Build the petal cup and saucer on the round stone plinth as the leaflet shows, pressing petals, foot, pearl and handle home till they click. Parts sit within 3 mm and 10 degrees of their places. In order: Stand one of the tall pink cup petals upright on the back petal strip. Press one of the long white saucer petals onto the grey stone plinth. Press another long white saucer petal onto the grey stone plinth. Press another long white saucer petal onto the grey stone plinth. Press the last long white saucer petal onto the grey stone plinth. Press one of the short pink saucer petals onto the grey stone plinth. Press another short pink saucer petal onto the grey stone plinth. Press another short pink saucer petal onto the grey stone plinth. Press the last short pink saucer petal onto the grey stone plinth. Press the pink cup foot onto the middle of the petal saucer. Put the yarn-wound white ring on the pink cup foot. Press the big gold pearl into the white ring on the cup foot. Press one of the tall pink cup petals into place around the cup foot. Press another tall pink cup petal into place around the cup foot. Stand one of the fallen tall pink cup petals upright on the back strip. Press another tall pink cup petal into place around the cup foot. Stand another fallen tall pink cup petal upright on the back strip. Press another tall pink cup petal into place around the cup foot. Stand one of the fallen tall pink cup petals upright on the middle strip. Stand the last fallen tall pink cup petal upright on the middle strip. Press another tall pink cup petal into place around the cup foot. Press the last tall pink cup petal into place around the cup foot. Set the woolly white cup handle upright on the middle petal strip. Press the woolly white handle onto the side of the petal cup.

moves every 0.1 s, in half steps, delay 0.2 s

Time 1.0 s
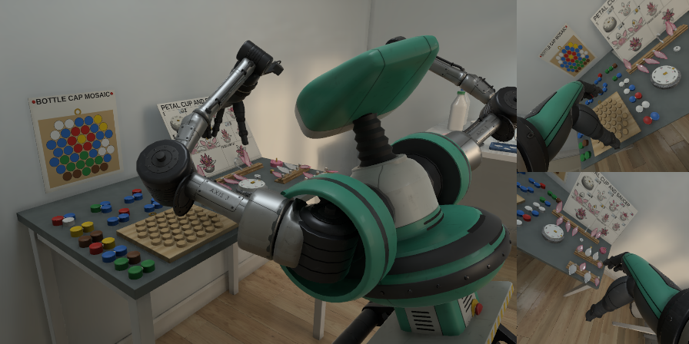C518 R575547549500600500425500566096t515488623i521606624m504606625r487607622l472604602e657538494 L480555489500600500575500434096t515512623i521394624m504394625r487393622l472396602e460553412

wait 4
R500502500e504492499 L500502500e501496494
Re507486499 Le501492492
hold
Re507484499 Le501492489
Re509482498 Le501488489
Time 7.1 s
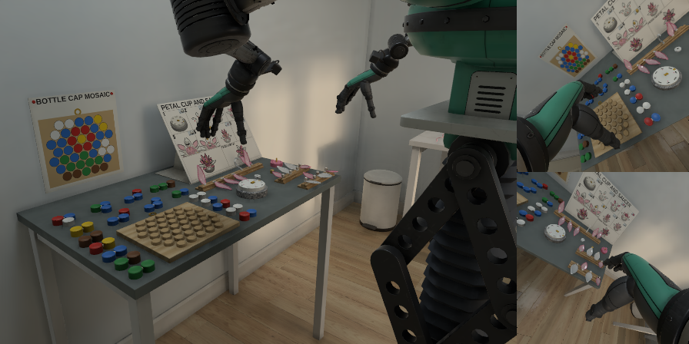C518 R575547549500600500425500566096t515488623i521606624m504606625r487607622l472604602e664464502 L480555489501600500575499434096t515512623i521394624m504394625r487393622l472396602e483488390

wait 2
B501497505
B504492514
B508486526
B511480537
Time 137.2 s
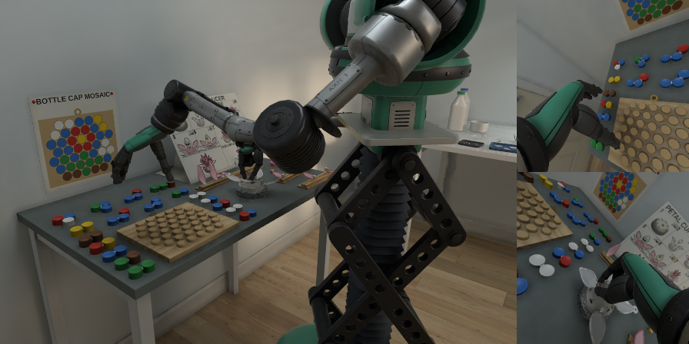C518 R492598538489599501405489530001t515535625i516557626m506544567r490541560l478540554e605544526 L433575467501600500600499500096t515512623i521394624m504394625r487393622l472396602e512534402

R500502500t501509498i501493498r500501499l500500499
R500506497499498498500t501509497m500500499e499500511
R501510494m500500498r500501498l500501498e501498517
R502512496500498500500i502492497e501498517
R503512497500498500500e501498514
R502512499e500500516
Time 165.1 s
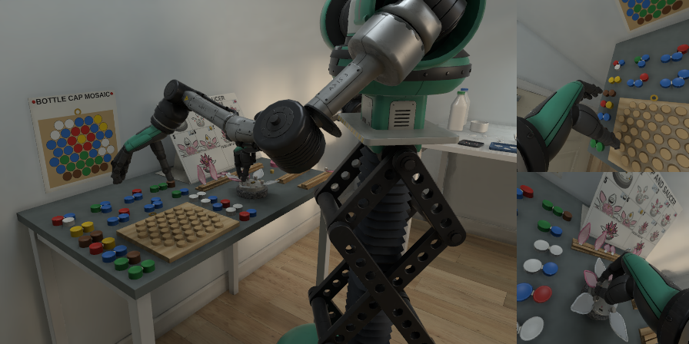C518 R487599541497600505452494587001t516535624i516558626m506544566r490542559l479541553e574547561 L433575467501600500600499500096t515512623i521394624m504394625r487393622l472396602e513533402

hold
Rt501507498i501493498
R501502502504496502500t501508497i501492497
R501504502505496503500m500500499r500500499l500500499
R501504502
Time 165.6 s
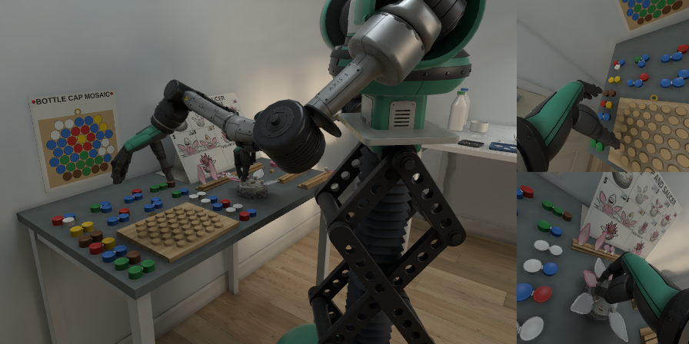C518 R487599541496600506451493587000t516536625i516558626m506544566r490542559l479541553e575547561 L433575467501600500600499500096t515512623i521394624m504394625r487393622l472396602e513533402

R500504500t500507498
R500504500
R500506500
R500510500
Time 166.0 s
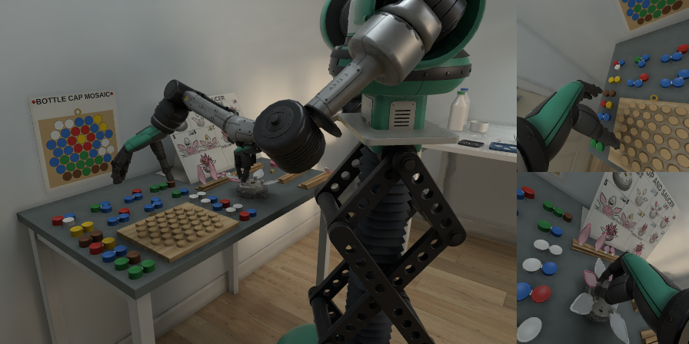C518 R487600541495600507451491586001t516535624i516557625m506544565r490542558l478541553e575547562 L433575467501600500600499500096t515512623i521394624m504394625r487393622l472396602e513533402

R500512500
R500512500
R500510500
R500510500
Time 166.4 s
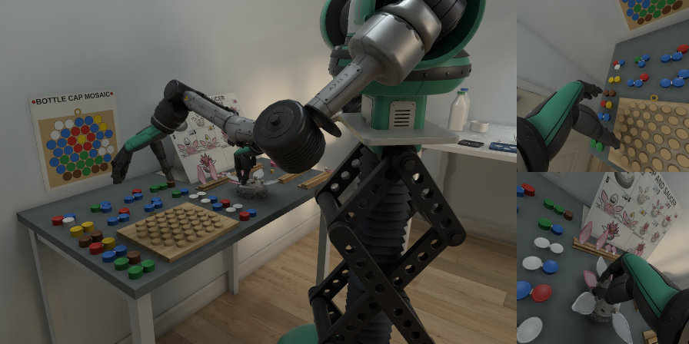C518 R487602541495600507451491586001t515535624i516557625m506544565r490542558l478541553e575547561 L433575467501600500600499500096t515512623i521394624m504394625r487393622l472396602e513533402

R500510500
R500500500
hold
hold
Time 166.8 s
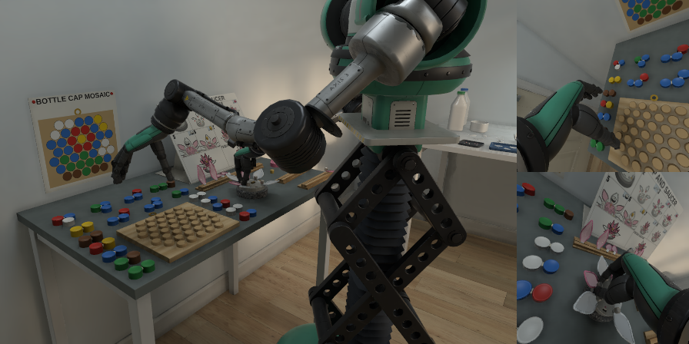C518 R487602541495600507451491586000t515535624i516557625m506544565r490542558l478541553e575547561 L433575467501600500600499500096t515512623i521394624m504394625r487393622l472396602e513533402

hold
hold
hold
Rt501506499i501495499
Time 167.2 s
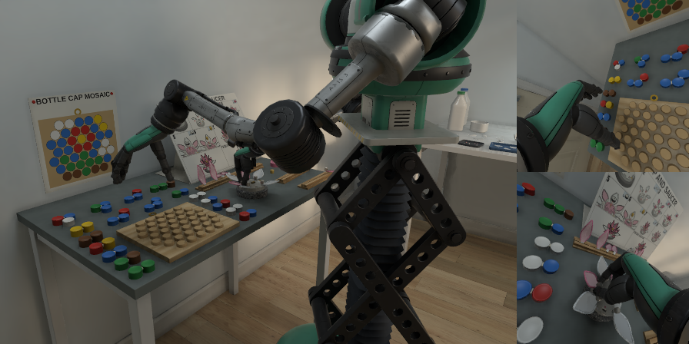C518 R487602541495600507451491586001t515535625i516558626m506544565r490542558l478541553e575547561 L433575467501600500600499500096t515512623i521394624m504394625r487393622l472396602e513533402

R500500500t500502500i500499500
Rt500499500i500501500
Rt500498500i500501500
Rt500497500i500502500
Rt500497500i500502500
Rt500497500
Rt500496500
hold
Rt500495501
Rt500495501
hold
R502500499t500494501
hold
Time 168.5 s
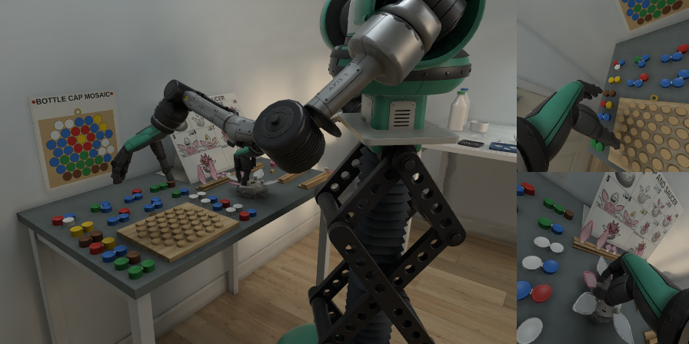C518 R487602542495600507451491587004t516533624i516560626m506544565r490542558l478541553e575547561 L433575467501600500600499500096t515512623i521394624m504394625r487393622l472396602e513533403

Rt500494501
Rt499494501
Rt499493501
R502498499t499492501i499502499
R502492499t499492501
R503484500t499492501
R507474505i500501501
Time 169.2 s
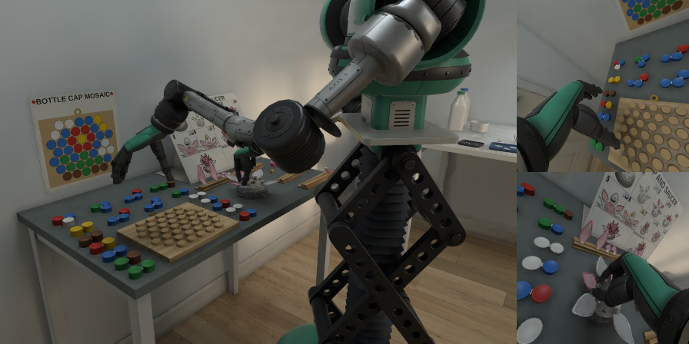C518 R487602542495600507451491586008t516529624i516561625m506544565r490542558l478541553e575547561 L433575467501600500600499500096t515512623i521394624m504394625r487393622l472396602e513533402

R513468513502496499500t498495501i499503501m500500502r500500502l500500502
R524470526502488499500t499501500r500500503l501498503
R536476540500478497500t500505500i500501500m500497505r500499504l501497503
R545482551499464496500m500498505r500500504l501498503
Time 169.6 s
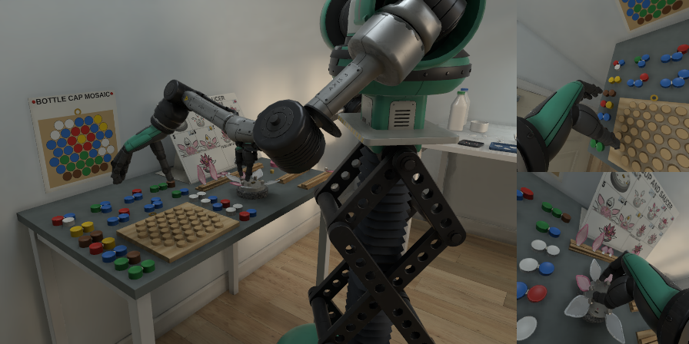C518 R489596544495600508448491585016t514523625i515564626m506544566r490542560l478540554e578544565 L433575467501600500600499500096t515512623i521394624m504394625r487393622l472396602e513533402

R549484556501452494500r500500502
R550488555501448494500r500500502l500500502
R549490550501448494500m500501502r500500502
R544492544501450494500l500500501e535380549
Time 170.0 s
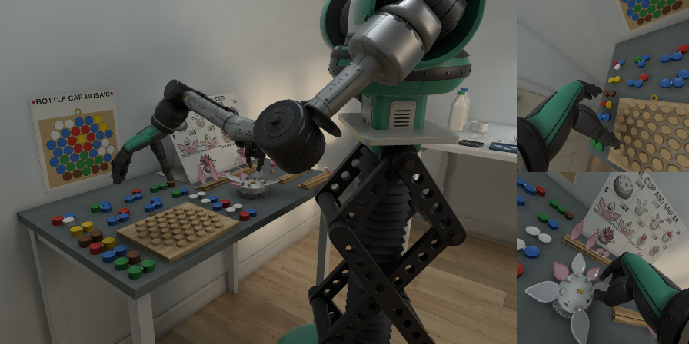C518 R499593555496600507424493565010t515528625i515564626m506542571r490541563l479538557e587523584 L433575467501600500600499500096t515512623i521394624m504394625r487393622l472396602e513533402

R539496538502452496500r500500502l500500501e559420508
R536498538502454496500t500501499m500501502r500499501e602476454
R536496540505456496500l500501501e625516413
R536494543504456499500r500499501e615532395
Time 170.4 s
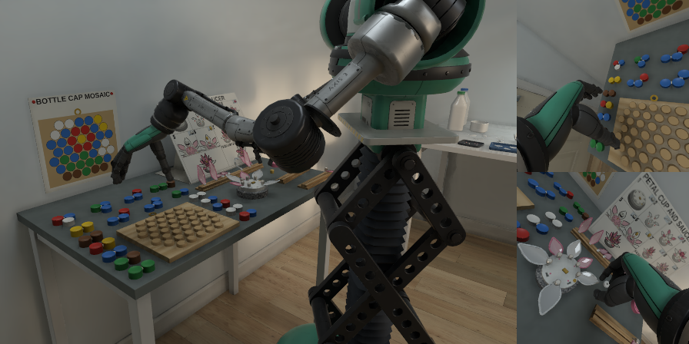C518 R507592564498600507406496535010t515529625i515564626m507543573r490541565l479538559e599506587 L433575467501600500600499500096t515512623i521394624m504394625r487393622l472396602e513533402

R536496543506456501500e584528404
R534498544506456501500e554518427
R533500543507456499500e533510449
R534502542506454498500e520508465
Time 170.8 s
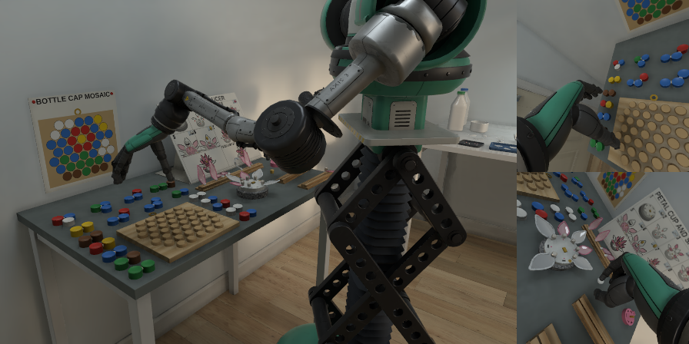C518 R514591573497600509400497505009t515529624i515564626m507543574r490540566l479539559e618511569 L433575467501600500600499500096t515512623i521394624m504394625r487393622l472396602e513534402

R540504545506450498500e512504480
R546502550506444498500e505502491
R551504556506438498500e499512493
R554506562507434499500e490534488
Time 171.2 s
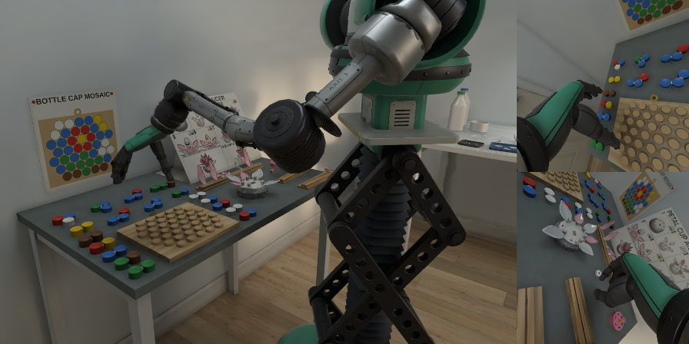C518 R522592582495599511405499470009t515529624i515564626m507543574r490540566l479539559e621512564 L433575467501600500600499500096t515512623i521394624m504394625r487393622l472396602e513533403

R554508562507434499500e480548488
R552512560507440499500e473546496
R547514554504448499500e468540505
R541516547504456499500e469532510
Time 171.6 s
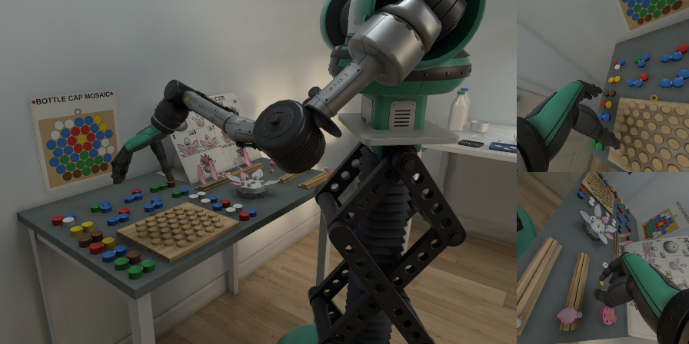C518 R533593594489599513426500432009t515529624i515564626m507543574r490540566l479539559e618520561 L433575467501600500600499500096t515512623i521394624m504394625r487393622l472396602e513533402

R532516536503466500500e473524512
R522518526502480499500
R513518515500490497500
R508512506
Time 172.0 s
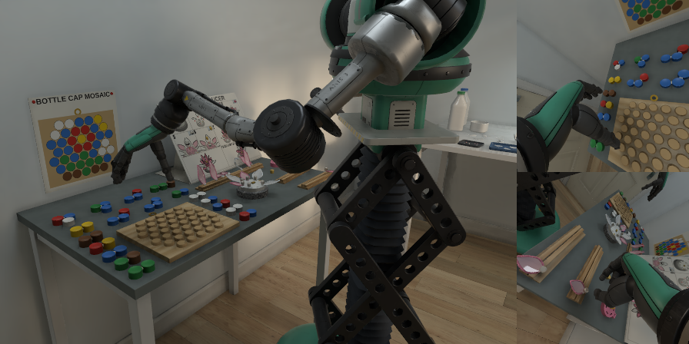C518 R540596602485598511444501417009t515529624i515564626m507543574r490540566l479539559e613525563 L433575467501600500600499500096t515512623i521394624m504394625r487393622l472396602e513533402

R503506500502500499500
R500502500
hold
hold
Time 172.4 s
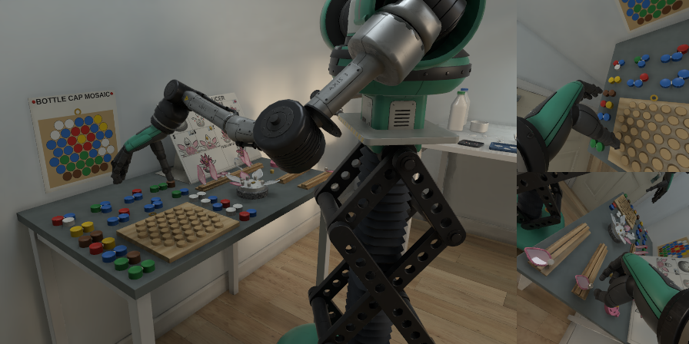C518 R541598603486598511446502416009t515529624i515564626m507543574r490540566l479539559e612525563 L433575467501600500600499500096t515512623i521394624m504394625r487393622l472396602e513533402

R500508500501498502500
R500518500501498504500
R499526498502498506500
R499528498
R500526500
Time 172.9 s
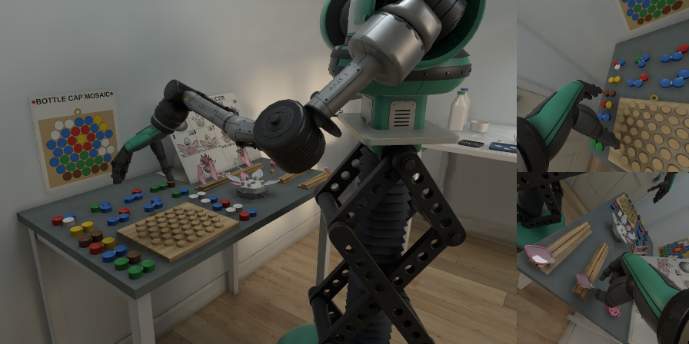C518 R541600603484598512446501416009t515529624i515564626m507543574r490540566l479539559e611527563 L433575467501600500600499500096t515512623i521394624m504394625r487393622l472396602e513533402

R500522500501500502500
R500518500
R502512499
R500506500
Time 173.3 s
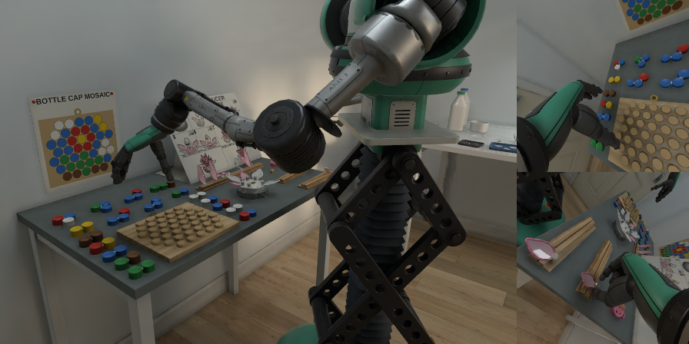C518 R540605603482598513447501415009t515529624i515564626m507543574r490540566l479539559e610528562 L433575467501600500600499500096t515512623i521394624m504394625r487393622l472396602e513533402

hold
hold
Rt500502500i500497500
Rt500504500i500495500
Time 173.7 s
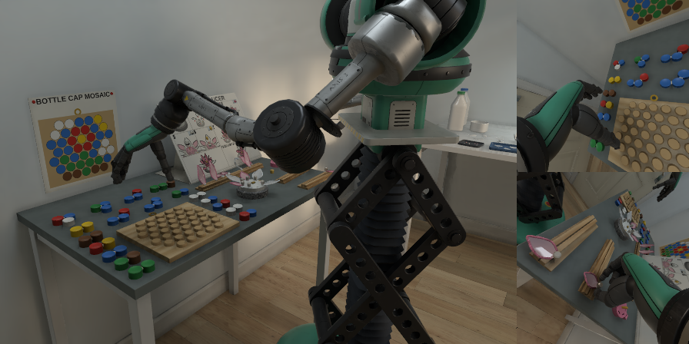C518 R540607603482598513447501415009t515529624i515564626m507543574r490540566l479539559e610529562 L433575467501600500600499500096t515512623i521394624m504394625r487393622l472396602e513533402

Ri500495500
Rt500504500i501494500
Rt500504500i501494500
Ri501494500
Rt500501500i500496499
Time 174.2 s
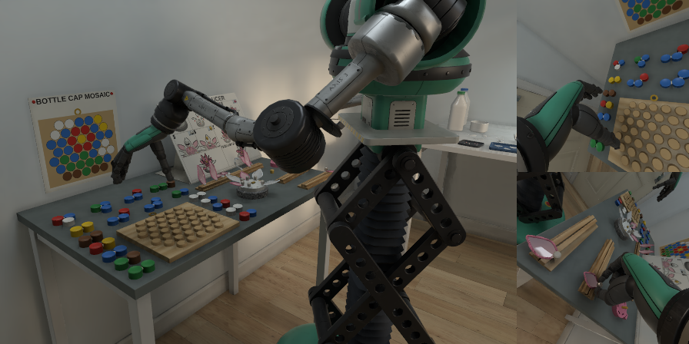C518 R540607603482597513447501415002t515534624i516559626m507543574r490540566l479539559e610529562 L433575467501600500600499500096t515512623i521394624m504394625r487393622l472396602e513533402

Rt500504498i501494497m500500498r500500497l500500498
Ri500496498m500500497
R500494500t500508498i501494498l501500497
R500490500m500500497r500500497
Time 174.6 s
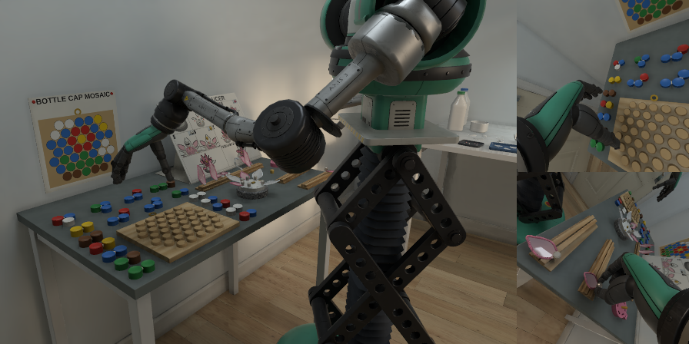C518 R540607603482598513447501415002t515533624i516556626m507543573r490540565l479539558e610529562 L433575467501600500600499500096t515512623i521394624m504394625r487393622l472396602e513533402

R500484500t501506499m500500497l500501498
R500484500
R500488500r499501499
R500492500
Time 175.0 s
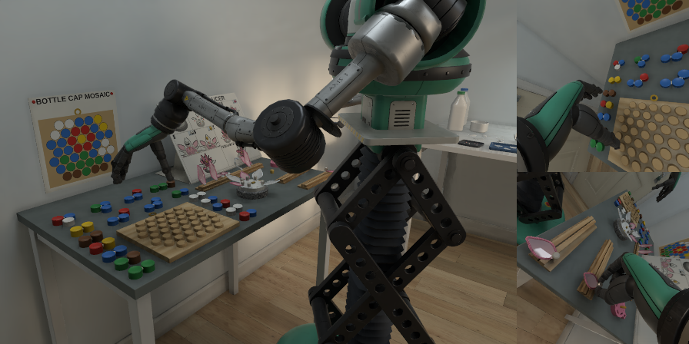C518 R540605603482597513447501415001t515534624i516557626m507544569r491540562l479540556e611528562 L433575467501600500600499500096t515512623i521394624m504394625r487393622l472396602e513533402

hold
hold
hold
R499492498
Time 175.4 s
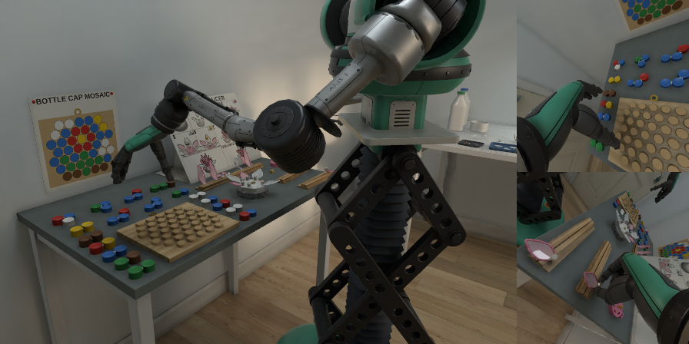C518 R540603603482598513447501415001t515534624i516557626m507543569r490541561l478540555e611528562 L433575467501600500600499500096t515512623i521394624m504394625r487393622l472396602e513533402

R496486495
R493480488
R487476477
R476474465497504500500
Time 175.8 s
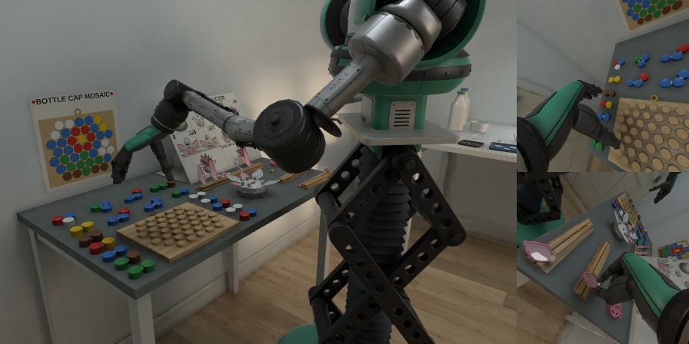C518 R540601602482597513447501415001t515534624i516557626m507543569r490541561l478540555e612527562 L433575467501600500600499500096t515512623i521394624m504394625r487393622l472396602e513533402

R469476453496510498500
R460476439496514498500
R453474430495516497500e504522461
R444474419493520498500e499530454
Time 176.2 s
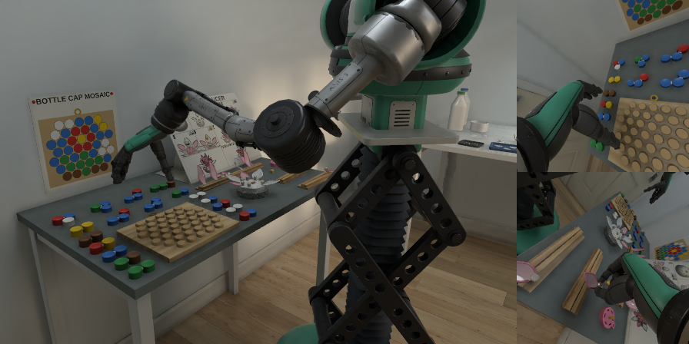C518 R533595591484598512441500419001t515534624i516557626m507543569r490541561l478540555e614527559 L433575467501600500600499500096t515512623i521394624m504394625r487393622l472396602e513533402

R439476410490524498500e498528460
R438480406490526498500e499520467
R435482406490526498500e493522469
R435484406490526498500e490522472
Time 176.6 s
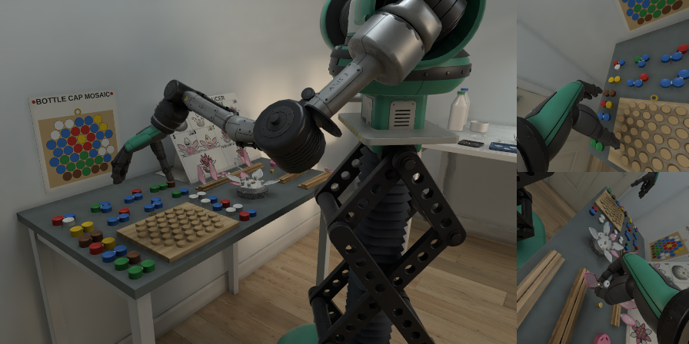C518 R521591573489599508428498431001t515534624i516557626m507543569r490541561l478540555e614532551 L433575467501600500600499500096t515512623i521394624m504394625r487393622l472396602e513534403

R437488404490526498500e487522477
R437492404492526499500e486520486
R438494406490524500500e479524484
R443500412492522499500e476522493
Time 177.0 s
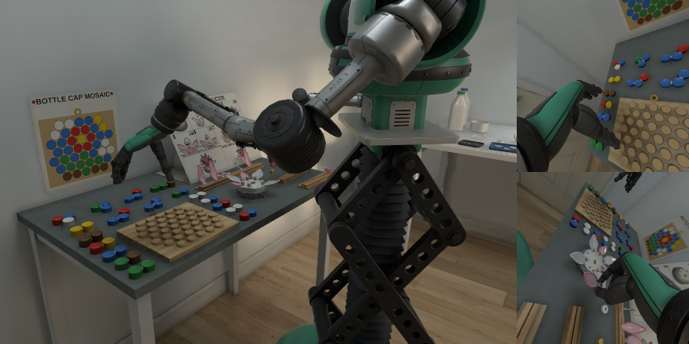C518 R509590556492600505418496443001t515534624i516557626m507543569r490541561l478540555e611536546 L433575467501600500600499500096t515512623i521394624m504394625r487393622l472396602e513533403

R449504423493518501500e475522495
R460514439496512501500e477516501
R472522453496508501500t501507498i501493498m500500499r500501499l501500499e483512504
R484526474e489506506
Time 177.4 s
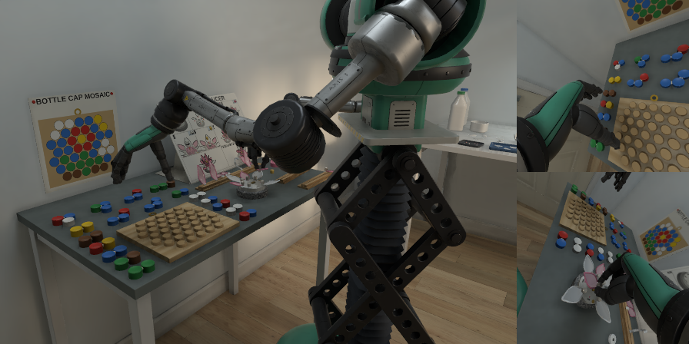C518 R499591540493600501411495455001t515534624i516557626m507543569r490541561l478540555e606541545 L433575467501600500600499500096t515512623i521394624m504394625r487393622l472396602e513533403

R495526491e497502503
R500518500t500506499i501494499
R501510502
hold
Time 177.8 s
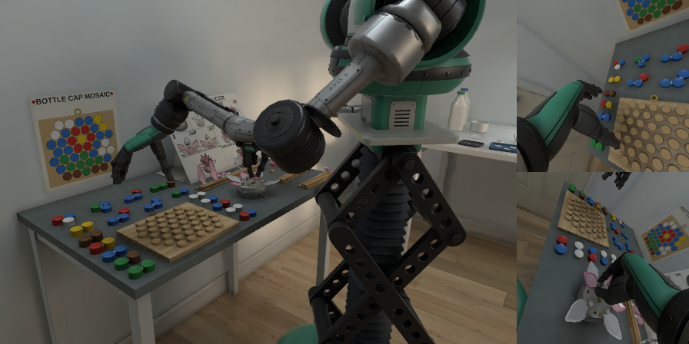C518 R497596537493600501410494456001t515534624i516557626m507544568r490542560l479540554e604542546 L433575467501600500600499500096t515512623i521394624m504394625r487393622l472396602e513533402

hold
R500500500
hold
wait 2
R502502499
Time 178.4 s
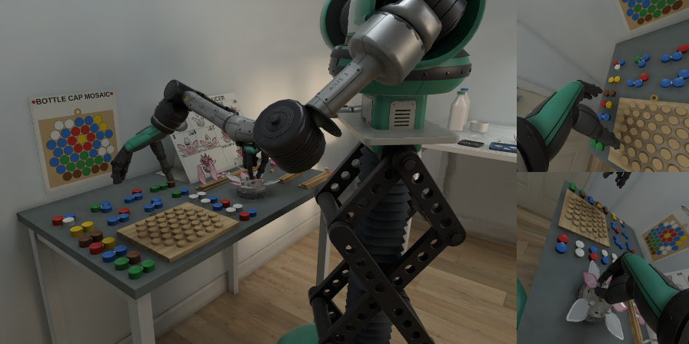C518 R497597537493600501410494456001t515534625i516557627m507543568r490542560l479540554e604542546 L433575467501600500600499500096t515512623i521394624m504394625r487393622l472396602e513533402

R506504498497498500500
R510508500496496501500
R510508502494496502500
R510508502494498502500
R507508499496498501500
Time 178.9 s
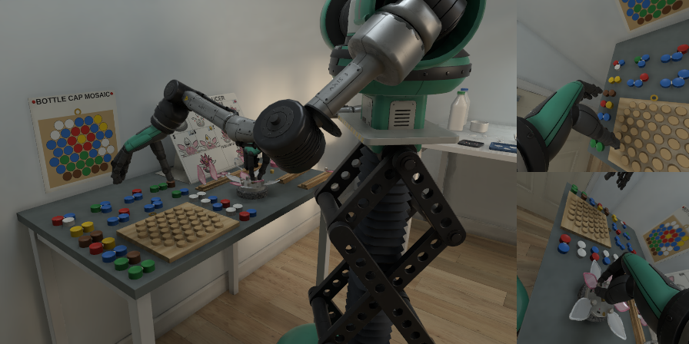C518 R498598536492600498411492454001t515534625i516557627m507543568r490542560l479540554e605541547 L433575467501600500600499500096t515512623i521394624m504394625r487393622l472396602e513533402

R504510499
R502510499
R500508500
R500506500
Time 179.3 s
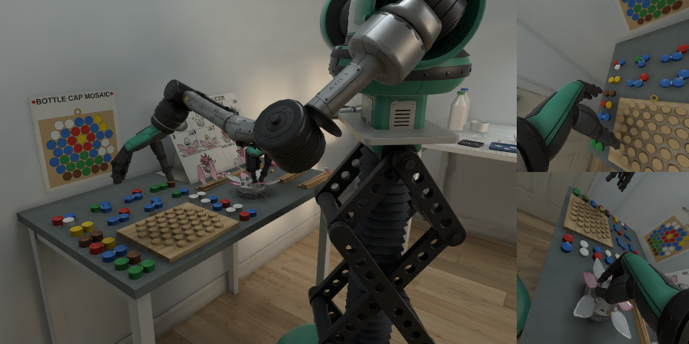C518 R499600536492600496412491454001t515534625i516557627m507543568r490542560l479540554e606540548 L433575467501600500600499500096t515512623i521394624m504394625r487393622l472396602e513533402

R500508500
R500510500t502506498i501494498l500500501
R500512500
R500512500
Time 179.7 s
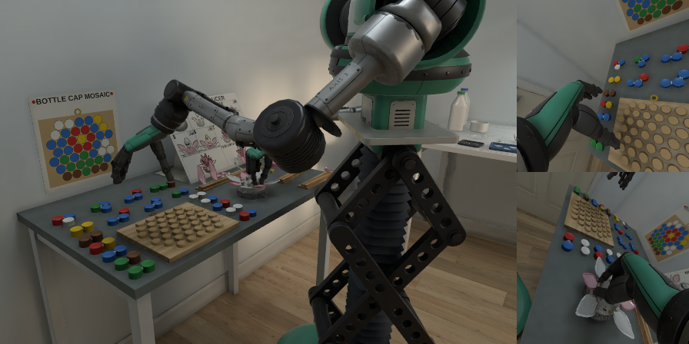C518 R499602536491600496412491454001t515534625i516557627m507543568r490542560l479540554e606540548 L433575467501600500600499500096t515512623i521394624m504394625r487393622l472396602e513533403

R502512499
hold
R500500500i501494498
Rt502507499l501500499
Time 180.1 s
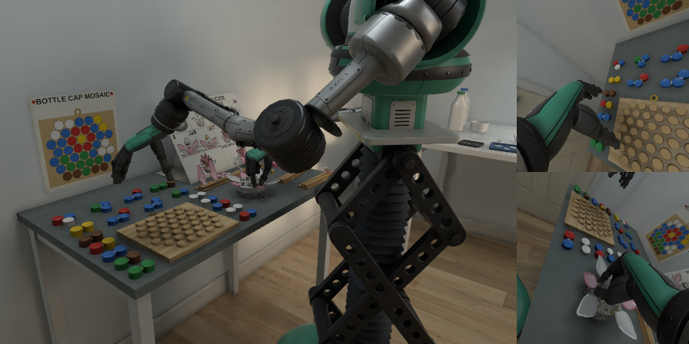C518 R499603537491600496412490454000t515535624i516557626m507543568r490542560l478540555e605540548 L433575467501600500600499500096t515512623i521394624m504394625r487393622l472396602e513533403

hold
R502500499t501507498
hold
hold
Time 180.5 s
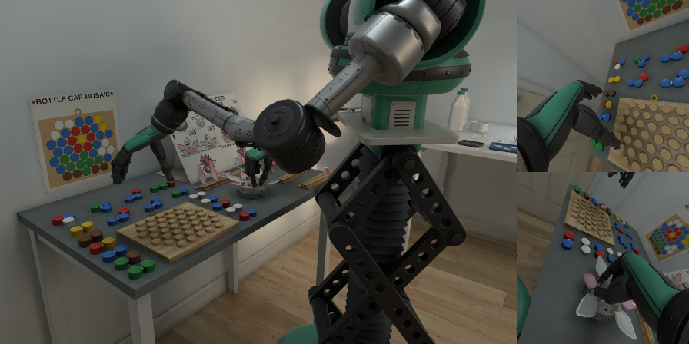C518 R499603537492600496412491454001t516534625i516556626m507543568r490542560l479540554e605540548 L433575467501600500600499500096t515512623i521394624m504394625r487393622l472396602e513533403

Rt501504499i500496499
Rt500500501i500499500
Rt500499500i500501500
Rt500498500i500502500
Rt501498500i500502500
Rt501497500i500503500
Rt501495500i500504500
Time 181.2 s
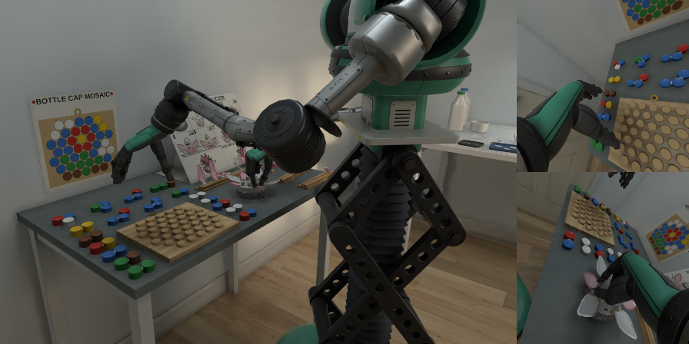C518 R499603536492600496412491454003t515533625i516558626m507543568r490542560l479540554e605540548 L433575467501600500600499500096t515512623i521394624m504394625r487393622l472396602e513533402

Rt501494500
Rt500494500
hold
hold
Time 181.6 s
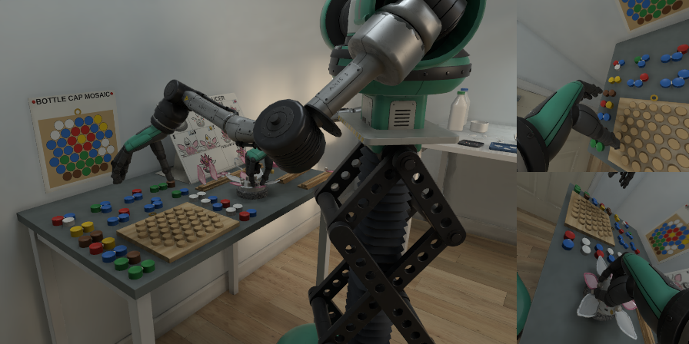C518 R499603536492600496412491454008t516530624i516562626m507543568r490542560l479540554e605540548 L433575467501600500600499500096t515512623i521394624m504394625r487393622l472396602e513533402

Rt500495501
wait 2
R502492499t499494501i499502499m500500502r500500502l500500502
R503482500m500500504l500499504
R507474505m500500505r500500503
R512470511t499497500m500499503
R526470522501498502500t500503500m499500502r500500502l500500502
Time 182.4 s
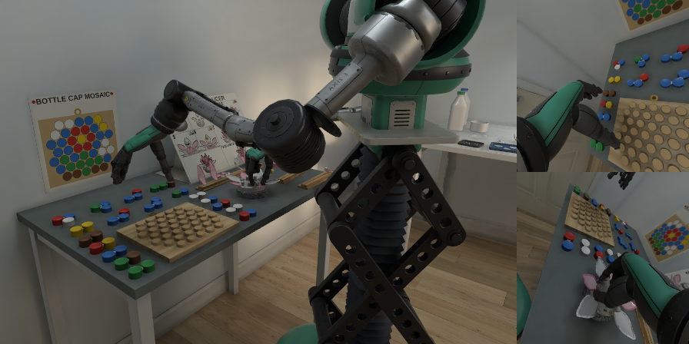C518 R500600536492600496412491454014t515525625i515564625m507543571r490542562l479540557e606540548 L433575467501600500600499500096t515512623i521394624m504394625r487393622l472396602e513533403

R541474534501494502500t500505499m499500502r500500502
R557480547504488502500e543446527
R567482556504484502500t500503500r500499501e547438526
R580486566507480502500t500502500r500499501e549440506
